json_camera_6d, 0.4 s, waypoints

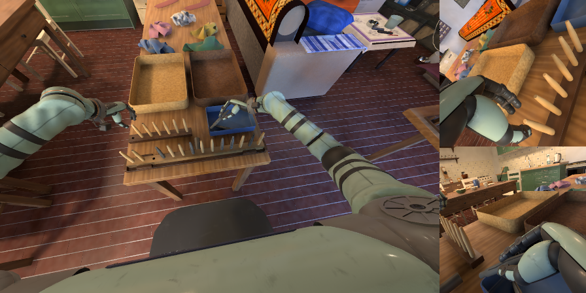R 12 -128 623, -72 63 30, -53 -77 36, 3, tips 13 30 105, 21 43 106, 5 46 105. L -344 -94 556, -2 46 89, -30 84 -45, 26, tips 13 -20 105, 20 -58 105, 6 -59 105. Base. Camera 594, 2 -46 -89
{"right": {"position": [0.012, -0.128, 0.623], "rotation": [-0.459, -0.104, -0.882, -0.526, -0.768, 0.364], "gripper": 0.003, "thumb": [0.013, 0.030, 0.105], "index": [0.021, 0.043, 0.106], "middle": [0.005, 0.046, 0.105]}, "left": {"position": [-0.344, -0.094, 0.556], "rotation": [0.954, 0.275, -0.117, -0.298, 0.843, -0.448], "gripper": 0.026, "thumb": [0.013, -0.020, 0.105], "index": [0.020, -0.058, 0.105], "middle": [0.006, -0.059, 0.105]}, "base": [0.000, 0.000, 0.000]}

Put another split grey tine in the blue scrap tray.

{"right": {"position": [0.043, -0.142, 0.645], "rotation": [-0.384, -0.198, -0.902, -0.500, -0.776, 0.384], "gripper": 0.000, "thumb": [0.016, 0.043, 0.100], "index": [0.018, 0.034, 0.102], "middle": [0.005, 0.039, 0.101]}, "left": {"position": [-0.345, -0.096, 0.560], "rotation": [0.955, 0.275, -0.111, -0.296, 0.846, -0.443], "gripper": 0.026, "thumb": [0.013, -0.020, 0.105], "index": [0.020, -0.058, 0.105], "middle": [0.006, -0.059, 0.105]}, "base": [0.000, 0.000, 0.000]}
